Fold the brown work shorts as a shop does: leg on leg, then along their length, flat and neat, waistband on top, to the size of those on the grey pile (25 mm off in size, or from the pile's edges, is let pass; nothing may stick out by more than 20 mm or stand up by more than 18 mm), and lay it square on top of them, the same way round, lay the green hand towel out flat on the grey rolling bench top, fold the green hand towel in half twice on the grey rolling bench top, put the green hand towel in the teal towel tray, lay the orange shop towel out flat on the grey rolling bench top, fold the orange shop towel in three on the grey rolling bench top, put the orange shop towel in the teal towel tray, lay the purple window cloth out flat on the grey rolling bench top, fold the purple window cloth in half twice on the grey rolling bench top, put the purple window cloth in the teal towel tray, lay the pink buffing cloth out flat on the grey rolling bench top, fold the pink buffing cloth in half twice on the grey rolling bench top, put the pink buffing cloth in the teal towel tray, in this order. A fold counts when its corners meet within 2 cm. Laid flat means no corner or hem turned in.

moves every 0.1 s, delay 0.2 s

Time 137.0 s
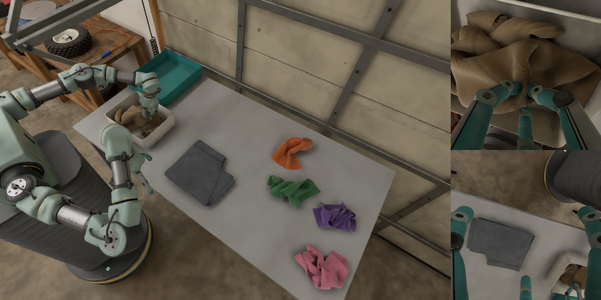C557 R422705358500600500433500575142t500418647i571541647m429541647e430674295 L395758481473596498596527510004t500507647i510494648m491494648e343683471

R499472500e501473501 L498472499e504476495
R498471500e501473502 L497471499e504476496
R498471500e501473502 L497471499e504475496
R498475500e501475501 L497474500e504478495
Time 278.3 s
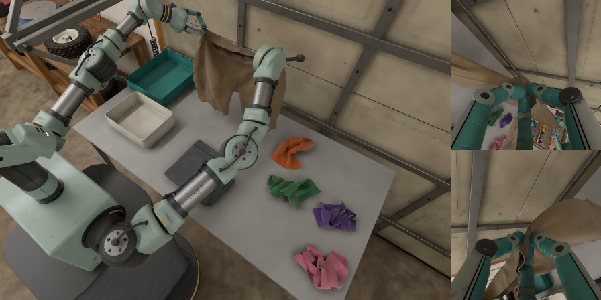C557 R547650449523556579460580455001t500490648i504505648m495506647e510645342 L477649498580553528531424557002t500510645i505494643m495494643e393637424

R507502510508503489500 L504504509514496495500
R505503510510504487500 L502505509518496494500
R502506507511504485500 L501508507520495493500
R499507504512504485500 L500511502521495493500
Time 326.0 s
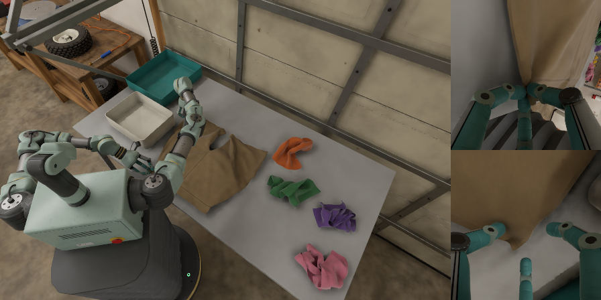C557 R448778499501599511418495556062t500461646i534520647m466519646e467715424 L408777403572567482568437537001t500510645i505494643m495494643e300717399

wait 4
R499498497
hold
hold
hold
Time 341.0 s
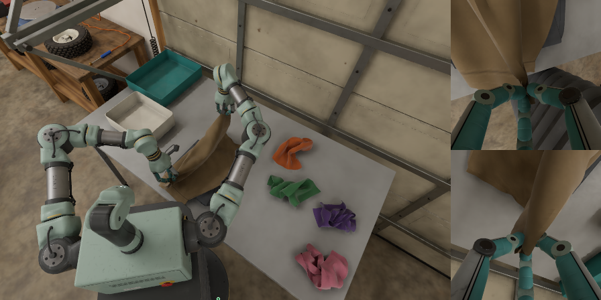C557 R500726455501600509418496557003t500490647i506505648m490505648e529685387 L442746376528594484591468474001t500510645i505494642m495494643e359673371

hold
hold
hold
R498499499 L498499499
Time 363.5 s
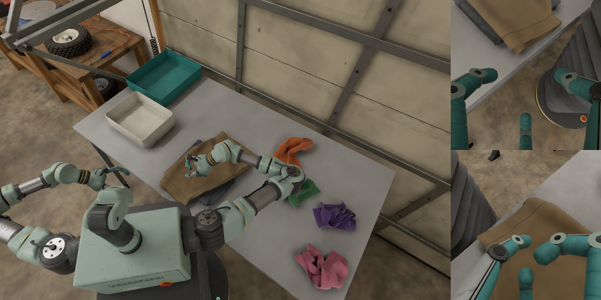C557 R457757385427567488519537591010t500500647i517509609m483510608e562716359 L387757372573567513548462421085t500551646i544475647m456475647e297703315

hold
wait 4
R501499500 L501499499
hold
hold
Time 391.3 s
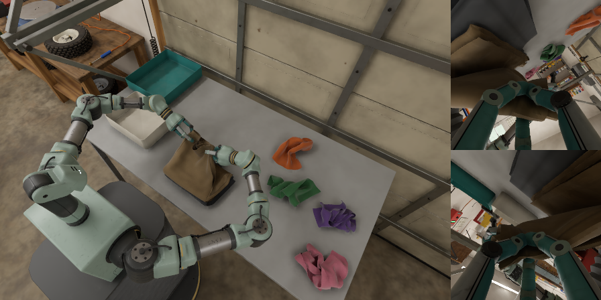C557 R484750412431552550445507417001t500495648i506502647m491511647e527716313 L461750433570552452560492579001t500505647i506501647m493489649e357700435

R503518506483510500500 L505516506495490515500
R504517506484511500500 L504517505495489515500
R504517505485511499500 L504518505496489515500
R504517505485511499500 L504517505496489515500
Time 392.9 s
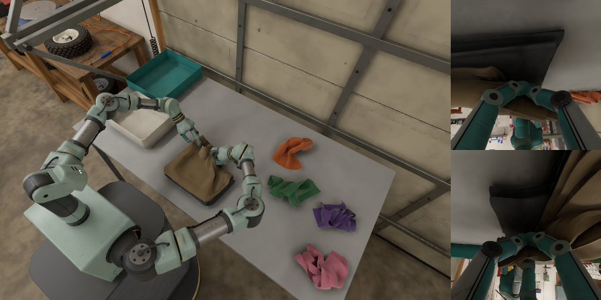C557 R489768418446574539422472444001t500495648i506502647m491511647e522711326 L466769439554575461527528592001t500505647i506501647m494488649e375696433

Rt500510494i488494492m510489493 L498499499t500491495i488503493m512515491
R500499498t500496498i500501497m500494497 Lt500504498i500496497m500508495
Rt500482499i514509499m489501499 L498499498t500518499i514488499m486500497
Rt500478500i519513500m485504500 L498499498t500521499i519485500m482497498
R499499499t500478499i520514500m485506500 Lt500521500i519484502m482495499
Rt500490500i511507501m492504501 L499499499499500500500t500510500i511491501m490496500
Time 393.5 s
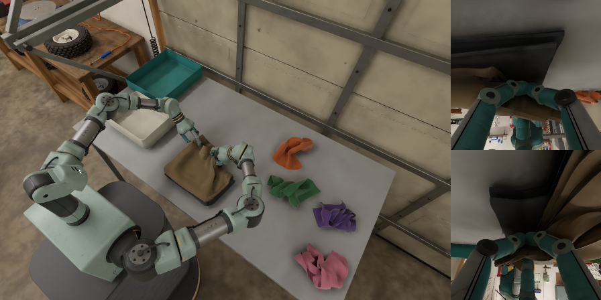C557 R489768418446574539422472444014t500485647i511505646m485510646e522711325 L465769439554575461527528592013t500515646i512496645m487490646e375696433

Rt500497500i504503500 Lt500503500i503497500m496498500
Lm500499500
Rt500503499i496498499m505497498 L499498498t500497499i496502499m504501499
R500499498t500507498i491495497m510495497 L498499498t500494498i492505497m508504497
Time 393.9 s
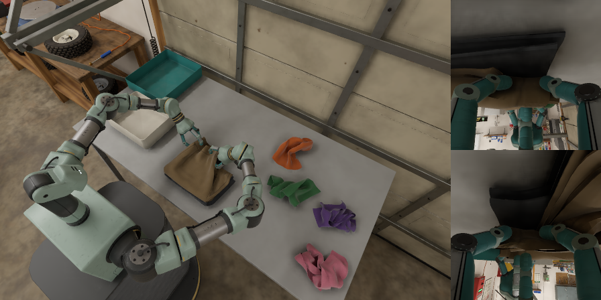C557 R489768418446574539422472444043t500470647i526515646m474515647e522711325 L465769439554574461527529592043t500530646i526485646m474486646e375696433

Rt500508497i490494496m511494496 Lt500491497i488507495m513507495
Rt500505499i494497498m506497498 L498499499t500492498i489506496
R499500499t500501500i498499500m501499500 Lt500496499i495503499m505503499
R499500498t500499501i501501501m498501501 L498498499t500500501i500500502m499500502
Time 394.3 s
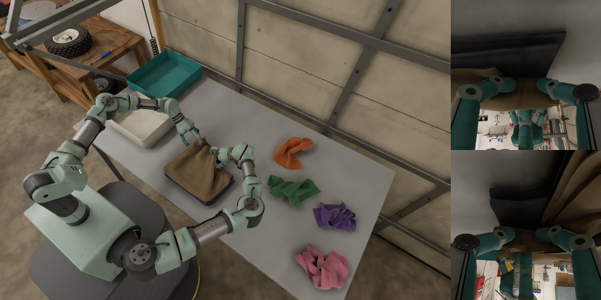C557 R489768418446574539422472444026t500477644i518510644m484510644e522712325 L465769439554574461527529592025t500522644i517490643m483490643e374696433

R499500498i502501502m498501502 Li502498503m497499503
Rt500499501m498501502 Lt500501502i503498502m497499502
Ri502501501m498501501 Lt500501501m498499501
hold
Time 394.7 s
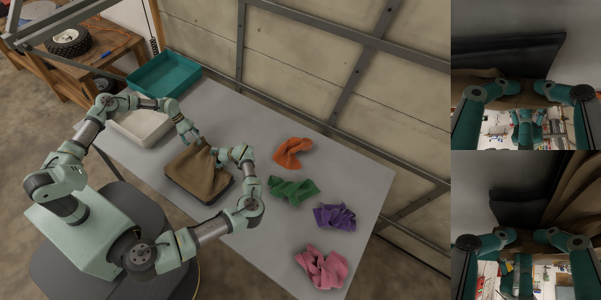C557 R489769418446574539422472444026t500477645i518510644m483510645e522712325 L465769439554574461527529592022t500521645i516491644m484491644e374696433

Li501499501m499499501
Lm499499501
Ri501500501 Li501499501m499499501
hold
hold
Lm499500500
Ri500501500m499500501 Lt500501501i501500500
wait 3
R501498498 L497499501
R503497497 L495499503
R507497494 L492498506501500500500
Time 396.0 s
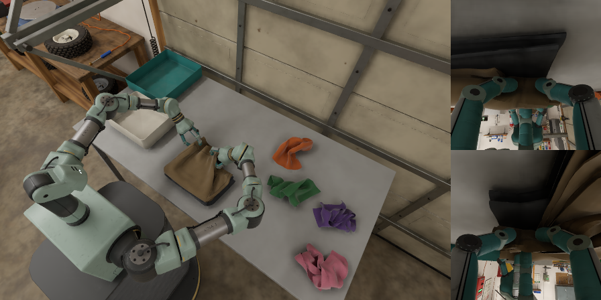C557 R489769418446574539422472444031t500476646i520512646m480511647e522712325 L465769439554574461527529592029t500523647i519489646m481489646e374696433

R510496492 L490498508
R513496491 L488498510
R515496491 L486498511
R516496491 L485498510
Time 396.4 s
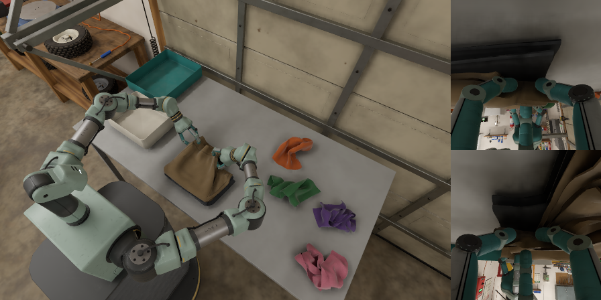C557 R493768416446574539422472444031t500476646i520512646m480511647e523711323 L462769442554575461527528592029t500523647i519489646m481489646e372696433

R516496490t500496501i504502500m496503500 L485497510501500500500
R516495490500499500500t500495501m495503500 L485497510502501500500t500505500i506496501m494496501
R516494489500498498500 L484495510503502501500
R518487489500495493500t500498500 L483489510506505502500
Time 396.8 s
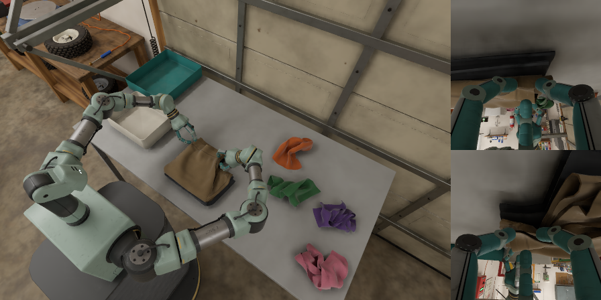C557 R499767413446574539422472444037t500473647i523513646m478513647e525711320 L456768447554575462527527592031t500524647i520489646m480489646e369696434

R519480490500491489500 L483480510510509503500t500502500m498499500
R519470491500490487500 L484471510512511503500
R518467491500490488500 L484467509512510504500
R516466491500491490500 L485467507510509504500
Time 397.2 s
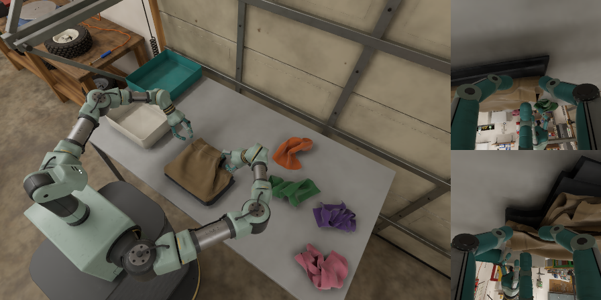C557 R506761409451580534425480437041t500471647i524514646m475514647e526704319 L450763451549580465535518592041t500529647i525486647m475486647e366690434

R514470492500493491500 L487469505508507503500
R511477494500495493500 L490474503506506502500
R508483495500496495500 L492480502504504502500
R504490496 L495488500503503501500
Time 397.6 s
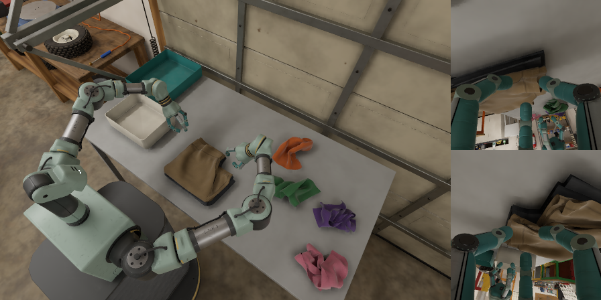C557 R512751407457585530429489430041t500471647i524514646m475514647e526695319 L446752454542586470543510590042t500529647i525486647m475486647e364681433

hold
hold
hold
R494500503499500498500t500504500i497498500m504498500
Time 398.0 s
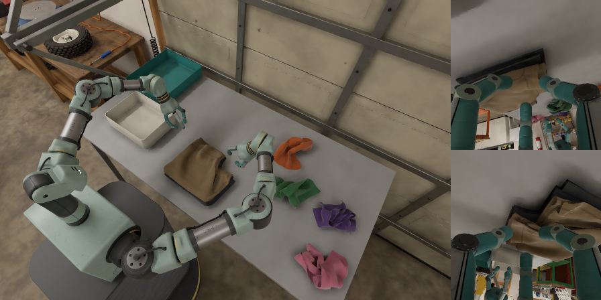C557 R514749406458586529430491429041t500471647i524514646m475514647e526693319 L444750454541587471546508589042t500529647i525486647m475486647e364678432

R489501506497500496500t500512500i490494500m510494500
R481504511495500493500t500512500m510494500
R477506514494500491500t500512500i490494500m511494500
R473509517493499489500t500502499i498499499m503498499
R472512519492499488500t500505498i493496497m507496497e476489540
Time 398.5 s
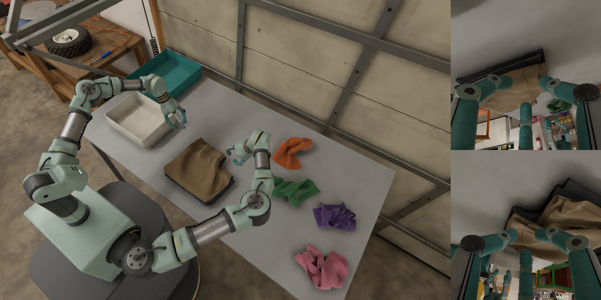C557 R510750409463589526430492429021t500482647i516509647m484509647e523691324 L445750454541587471546508589042t500529647i525486647m475486647e364678432

R472515520491500486500t500502500i498499500m502499500 Le504507501
R474518519490500486500t500504499i495498499m505497498
R475521518490500486500t500506498i493496497m507496497
R477522517490500487500t500499500i501501500m499500500
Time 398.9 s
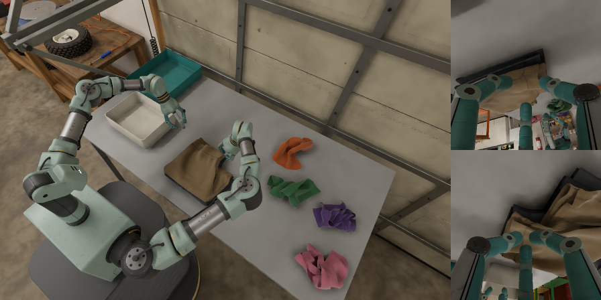C557 R501754415475595517430495429010t500487646i511506645m489506645e517688334 L445750454541587471546508589042t500529647i525486647m475486647e364678433

R479523514492500488500t500501499i498499499m502499499
R482523510493500489500t500499502i502501503m498502503
R487518507495500492500t500501500i499499500m501500500
R491513504496500494500t500504498i495497497m505497497
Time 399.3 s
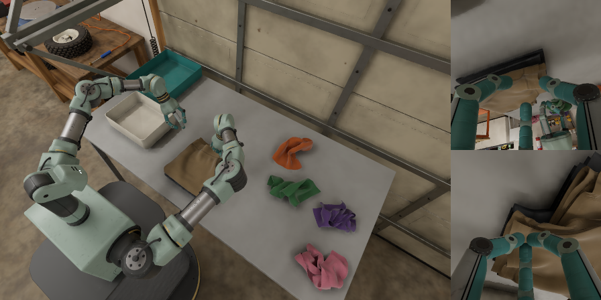C557 R493764422493600504429498430004t500489645i509505644m492504644e502689351 L444750454541587471546508589042t500529647i525486647m475486647e363679433

R495507501t500501500i499499500m501499500
Rt500503499i496498498m504498498
R500499498t500506498i492496496m508496496
Rt500499500i500500501m500500501
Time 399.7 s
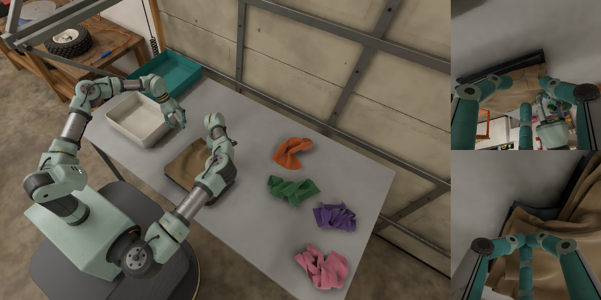C557 R490769423500600499429500430002t500491645i508504645m493504645e497691355 L444750454541587471546508589042t500529647i525486647m475486647e363679433

Rt500497502i503502502m497502502
hold
hold
R500499498
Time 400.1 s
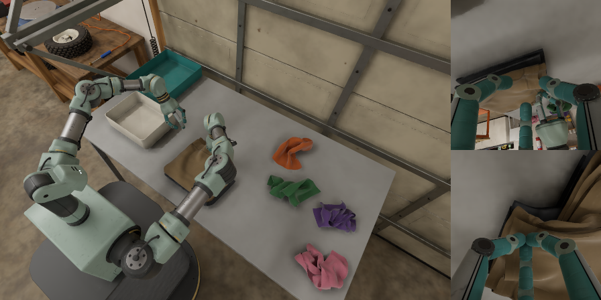C557 R490769423500600500429500430003t500490646i508505646m492505646e497691355 L444750454541587471546508589042t500529647i525486647m475486647e363679433

R501499497
hold
hold
hold
hold
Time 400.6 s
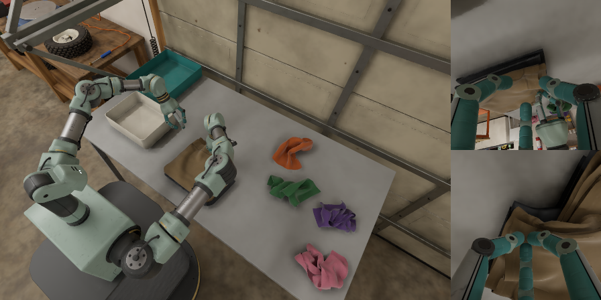C557 R490769423500600500429500430006t500489647i509505646m491505646e497691355 L444750454541587471546508589042t500529647i525486647m475486647e363679433

R500500499
R500502499
R499504498
R500504498
R500504498
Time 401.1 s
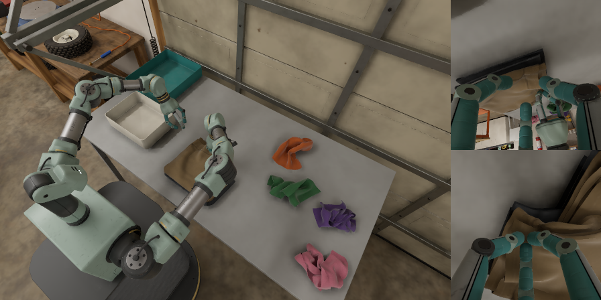C557 R490770423500600500429500430006t500489647i509505646m491505646e497692355 L444750454541587471546508589042t500529647i525486647m475486647e363679433

R500504498
R499504498
R500504498
R500504498
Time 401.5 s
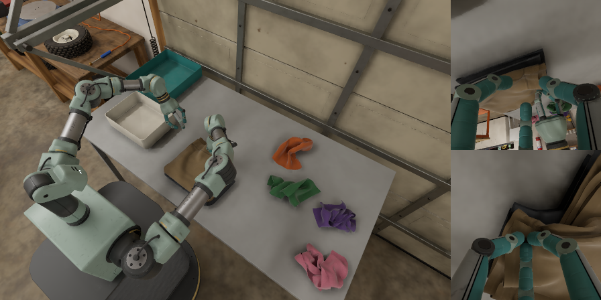C557 R490772423500600500429500430006t500489647i510505646m491505646e497693356 L444750454541587471546508589042t500529647i525486647m475486647e363679433

R500503498
R500498498
hold
hold
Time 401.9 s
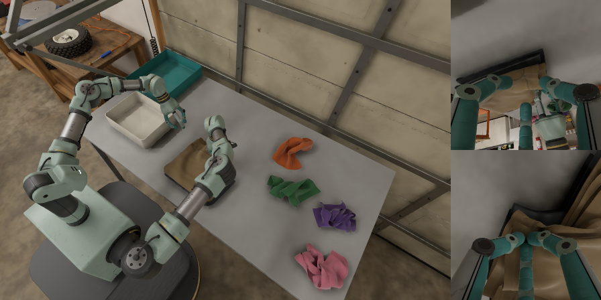C557 R490773423501600500429500430006t500489647i509506646m491506646e497694356 L444750454541587471546508589042t500529647i525486647m475486647e363679433

Ri500500501m499500501
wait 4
R499500498
hold
R500500498i501500500
R502499498m499500500
R503499499
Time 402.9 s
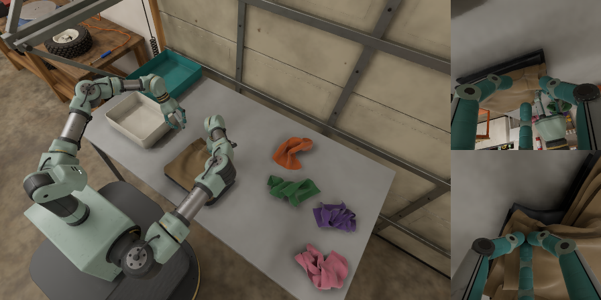C557 R490773423501600500429500430006t500489647i509505647m491505647e497694356 L444750454541587471546508589042t500529647i525486647m475486647e363679433

R505500499t500500499i501500500
R506500499m499500500
R506499498
R506499498
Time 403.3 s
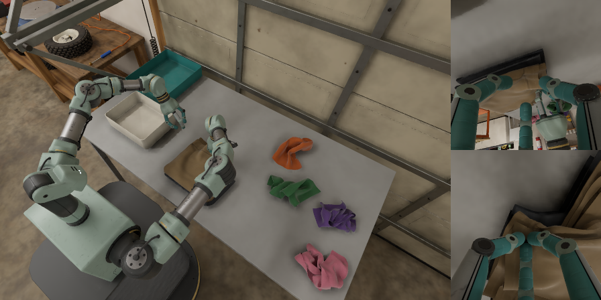C557 R491773424500600500429500430006t500490646i509506647m490506647e497694356 L444750454541587471546508589042t500529647i525486647m475486647e363679433

R506499498t500499501m500499500
R506500499
R506500499t500499501
R506499499
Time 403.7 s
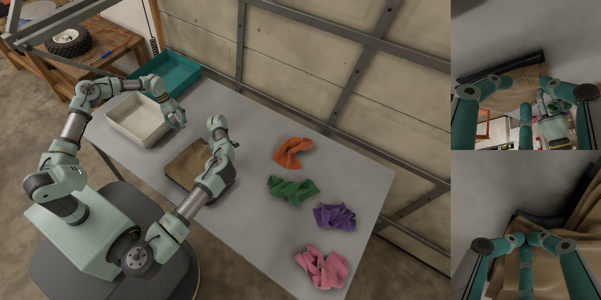C557 R493773424500600500429500430006t500489646i509506646m490506647e497694356 L444750454541587471545508589042t500529647i525486647m475486647e363679433

Ri502499500
Rm501499499
hold
Ri502499501
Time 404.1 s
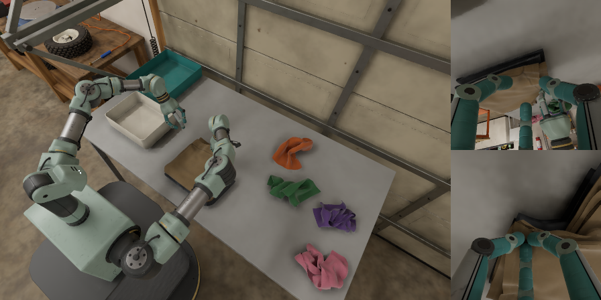C557 R495773424500600499429500430006t500489646i509506646m491505646e497695356 L444750454541587471546508589042t500529647i525486647m475486647e363679433

Rt500499501
R500498498t500494501i507502501m496502500
R502492498t500483500i515507500m487507500
R504486497t500473499i525513500m477513500
R508476495501501500500t500469498i533518498m475514500
R511470492t500483499i520512499m483510500
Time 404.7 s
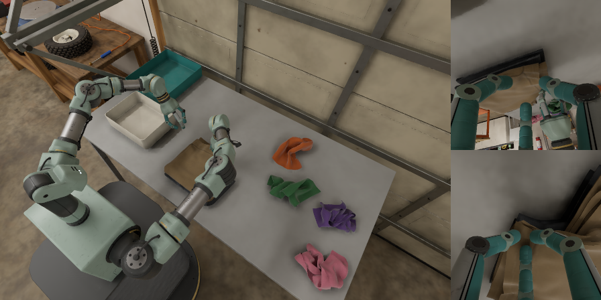C557 R495771424501600500429500430032t500474647i521511646m480511646e497693355 L444750454541587471546508589042t500529647i525486647m475486647e363679433

R517468487t500495500i506505500m492505500
R523470482t500502501i497500501
R529473478
R534474475
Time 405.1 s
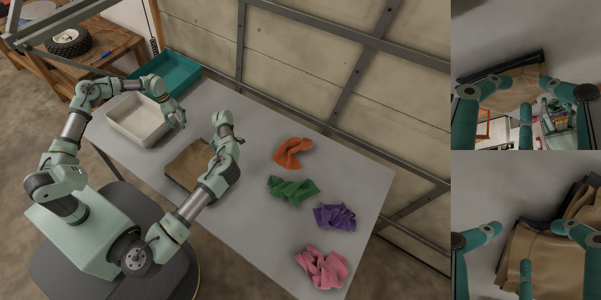C557 R501760421501600501428501430069t500458646i538522646m464520646e502686351 L444750454541587471546508589042t500529647i525486647m475486647e363679433

R536478473
R536481471
R537486471
R537488471i499500500
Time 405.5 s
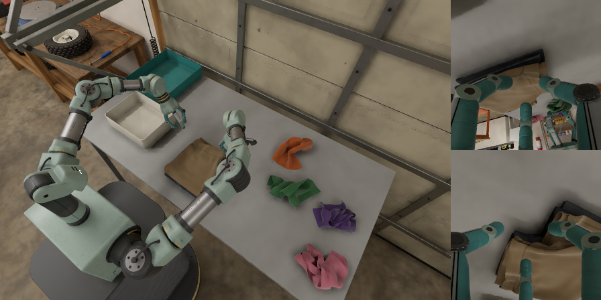C557 R514752412500600500428501430067t500459647i536521646m464521646e510681342 L444750454541587471546508589042t500529647i525486647m475486647e363679433

R536492473
R532495475
R525497480
R517498484
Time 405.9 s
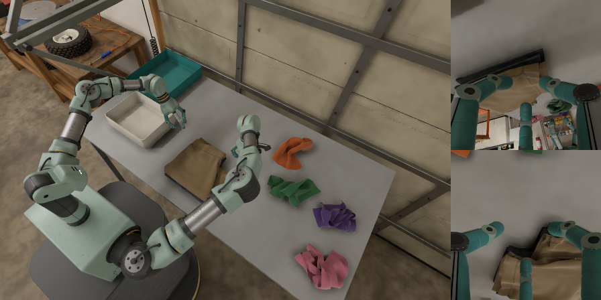C557 R527749403500600500428501430067t500459647i536521646m464521646e516679333 L444750454541587471546508589042t500529647i525486647m475486647e363679433

R509498490
hold
hold
hold
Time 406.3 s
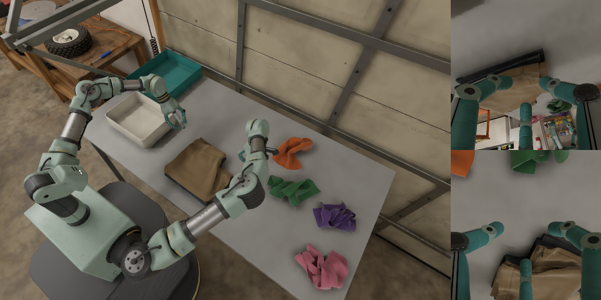C557 R532749399500600500428501430067t500459647i536521646m464521646e518679329 L445750454541587471545508589042t500529647i525486647m475486647e363679433

hold
hold
R498499499
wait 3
L498499492502500501500t500496500i496502500m504502500
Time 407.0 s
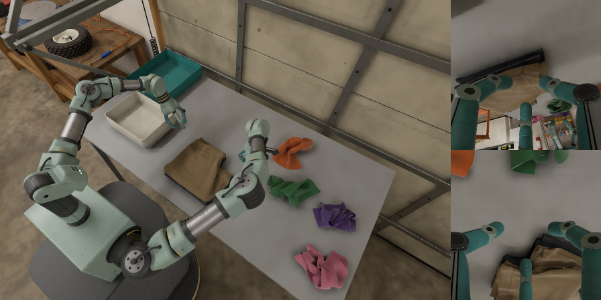C557 R532749399500600500428501430067t500459647i536521646m464521646e518679330 L445750454541587471546508589042t500529647i525486647m475486647e363679433

L497501484504501503500t500488500i489506500m511506500
L496502474507501505500t500488500i489506500e495489498
L494503466510501506500t500488500i489506500m511506500e495487497
L493504459512502507500t500497499i495503498m505503498e495485496
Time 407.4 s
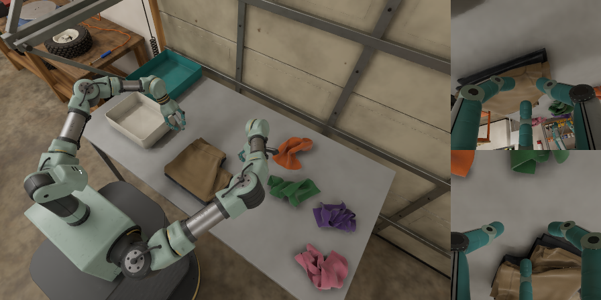C557 R532749399500600500428500430067t500459647i536521646m464521646e518679330 L444751450538589474546506589024t500519647i518490647m483490647e362676432

L492506455513502509500t500497500i497502500m503502500e502482494
R499498499 L493506452514502510500t500497499i496502498m503502498e509482494
L493507451514502510500t500493498i492505497m507504497e515486494
L492509451513503509500t500499499i498501499m501501499e518490494
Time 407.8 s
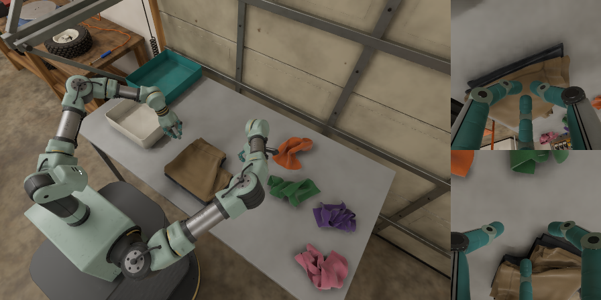C557 R532749399500600500428500430067t500459647i536521646m464521646e518679330 L442753437529595486548498588012t500514646i512493647m488493646e359671431

R499499499 L491509452511503508500t500497499i496503498m504503498
L490510454509504507500t500502502i503498502m497498502
L490511455508504507500
L490513457507504507500t500502501
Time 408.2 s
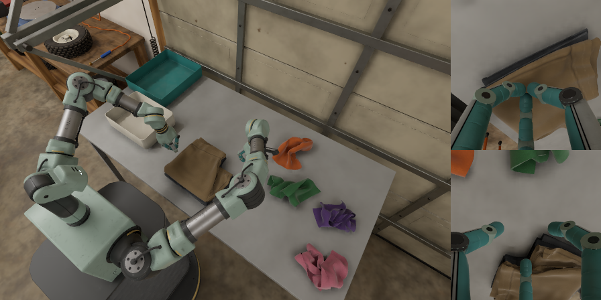C557 R532749399500600500428500430067t500459647i536521646m464521646e518679330 L438757418517598502552489585003t500510645i508496645m492496644e367664427

L492512461506503506500
L493510469505502504500
L493507478503501503500
L495503487502501502500
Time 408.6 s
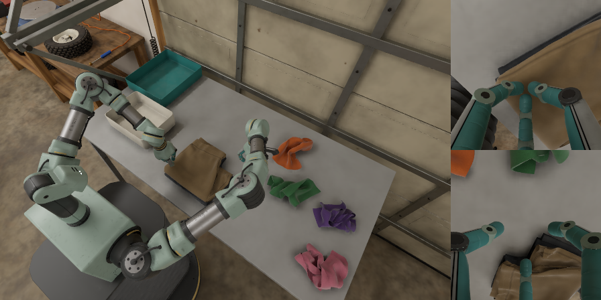C557 R532749399500600500428500430067t500459647i536521646m464521646e518679330 L435761404510599510557486581008t500512646i510494647m489494646e379661423

hold
hold
hold
hold
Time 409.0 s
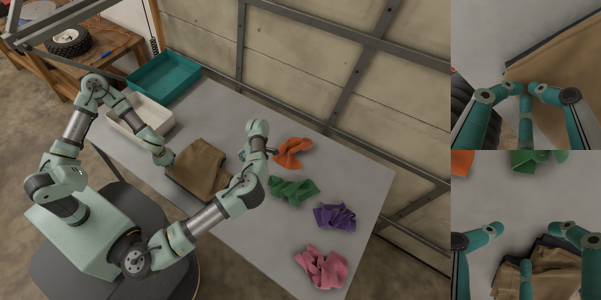C557 R532749399500600500428500430067t500459647i536521646m464521646e518679330 L434763401508599512558486581009t500512646i510494647m489494646e382661422

hold
L498499500
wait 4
L499501499
L499503499
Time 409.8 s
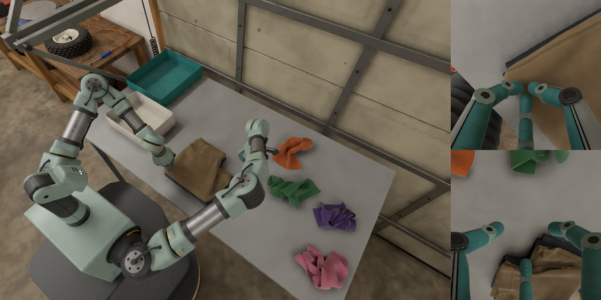C557 R532749399500600500428500430067t500459647i536521646m464521646e518679330 L434763401508599511558486581009t500512646i510494647m489494646e381661422

L499505500
L499506500
L499507500
L498507500
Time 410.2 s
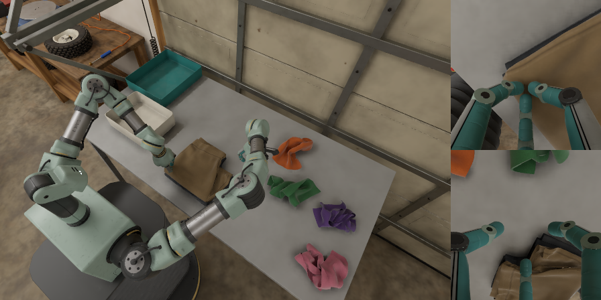C557 R532749399500600500428500430067t500459647i536521646m464521646e518679330 L434764401508599511558486581009t500512646i510494647m489494646e382662422

L498506500
L498506501
L499506500e499513506
L499507500
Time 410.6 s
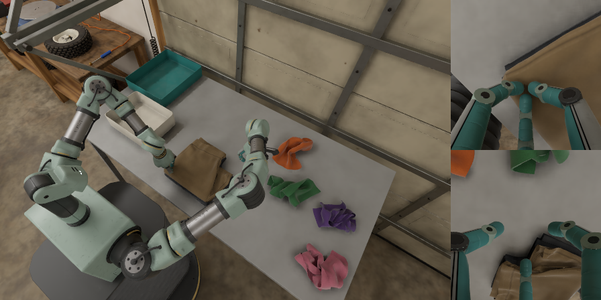C557 R532749399500600500428500430067t500459647i536521646m464521646e518679330 L434767401508599511558486581009t500512646i510494647m489494646e383664423

L499506500
L499505500
L499505499i501500500
L499505498
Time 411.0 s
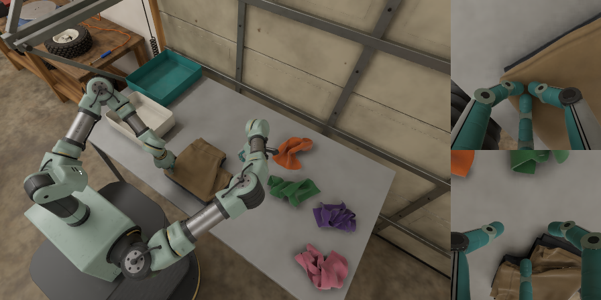C557 R532749399500600500428500430067t500459647i536521646m464521646e518679330 L434769402508599511558486581009t500512646i510494647m489494646e382667425

L499506499
L499506499
L499505500i502498501m500500501
hold
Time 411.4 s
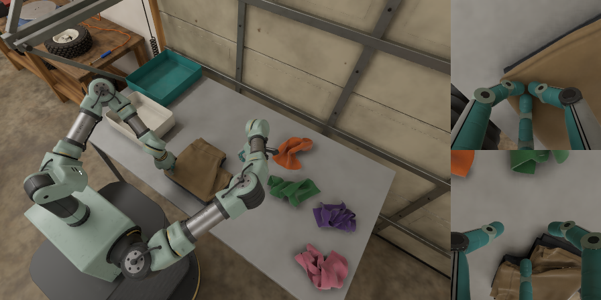C557 R532749399500600500428501430067t500459647i536521646m464521646e518679330 L434772401508599511557486581008t500512646i510495646m489494646e383670425

hold
hold
Li501498501
Li501497502m498499501
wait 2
Li502497501
